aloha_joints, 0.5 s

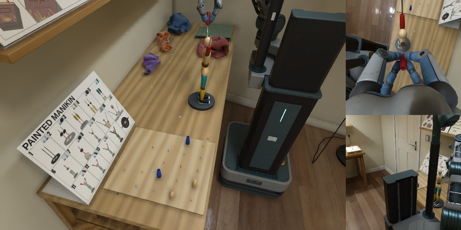R joints -56 -77 30 36 66 113 15, -159 434 404, -41 -8 -91, 49 82 -29, 16, tips 0 -17 157, 17 0 158, 0 18 158, -18 0 157. Torso joints 591. Base. Camera -1165 309 758, 70 20 -68, 27 -96 0
[-0.984, -1.342, 0.525, 0.633, 1.157, 1.970, 0.255, 0.10, 0.000, -0.017, 0.157, 0.017, 0.000, 0.158, 0.000, 0.018, 0.158, -0.018, 0.000, 0.157, 0.591, 0.000, 0.000, 0.000]

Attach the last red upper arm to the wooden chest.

[-0.984, -1.341, 0.525, 0.634, 1.157, 1.970, 0.256, 0.16, 0.000, -0.024, 0.157, 0.023, 0.000, 0.158, 0.000, 0.024, 0.158, -0.024, 0.000, 0.158, 0.591, 0.000, 0.000, 0.000]
